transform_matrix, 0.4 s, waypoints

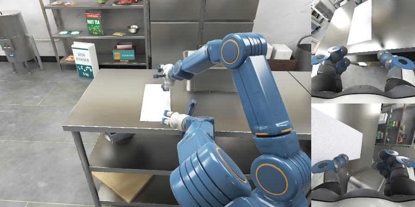R 358 -766 135, 42 -72 -55, 9 -57 82, 59, tips 0 -42 116, 15 40 117, -15 40 117. L 293 -470 100, 34 -80 -50, -90 -13 -41, 60, tips 0 42 116, 15 -40 117, -15 -41 117. Camera 316 199 635, 7 -82 -56, -100 -7 -2
right matrix: 0.902 0.088 0.422 0.358 0.394 -0.566 -0.724 -0.766 0.175 0.820 -0.545 0.135; gripper: 0.059; thumb: 0.000 -0.042 0.116; index: 0.015 0.040 0.117; middle: -0.015 0.040 0.117
left matrix: -0.262 -0.902 0.342 0.293 -0.589 -0.131 -0.798 -0.470 0.765 -0.410 -0.497 0.100; gripper: 0.060; thumb: 0.000 0.042 0.116; index: 0.015 -0.040 0.117; middle: -0.015 -0.041 0.117

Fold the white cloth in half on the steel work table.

done
